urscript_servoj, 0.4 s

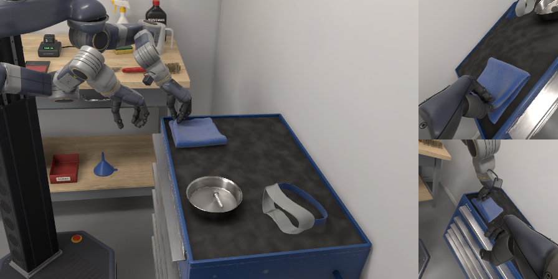R joints -80 68 60 108 -34 -115 -67, 366 82 128, 0 0 -100, 34 94 0, 29, tips 15 25 125, 21 68 125, 4 69 125, -12 69 121, -27 70 109. L joints 88 79 -95 134 43 -84 74, 374 317 45, -1 0 -100, -89 -46 1, 0, tips 11 -38 125, 21 -52 126, 5 -55 127, -12 -47 122, -28 -49 109. Torso joints 626. Camera 1102 -682 740, -43 73 -53, 83 55 8
servoj([-1.3964, 1.1889, 1.0527, 1.8929, -0.5882, -2.0103, -1.1653]) # right
rq_move(179) # right
set_thumb([0.015, 0.025, 0.125]) # right
set_index([0.021, 0.068, 0.125]) # right
set_middle([0.004, 0.069, 0.125]) # right
set_ring([-0.012, 0.069, 0.121]) # right
set_little([-0.027, 0.070, 0.109]) # right
servoj([1.5291, 1.3708, -1.6655, 2.3311, 0.7433, -1.4599, 1.2930]) # left
rq_move(255) # left
set_thumb([0.011, -0.038, 0.125]) # left
set_index([0.021, -0.052, 0.126]) # left
set_middle([0.005, -0.055, 0.127]) # left
set_ring([-0.012, -0.047, 0.122]) # left
set_little([-0.028, -0.049, 0.109]) # left
set_torso([0.626])

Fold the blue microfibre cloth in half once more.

set_thumb([0.015, 0.024, 0.124]) # right
set_index([0.021, 0.069, 0.125]) # right
set_little([-0.028, 0.071, 0.109]) # right
servoj([1.5703, 1.3867, -1.6652, 2.3040, 0.7836, -1.3599, 1.1747]) # left
set_thumb([0.021, -0.082, 0.101]) # left
set_index([0.019, -0.029, 0.115]) # left
set_middle([0.005, -0.040, 0.119]) # left
set_ring([-0.012, -0.046, 0.122]) # left
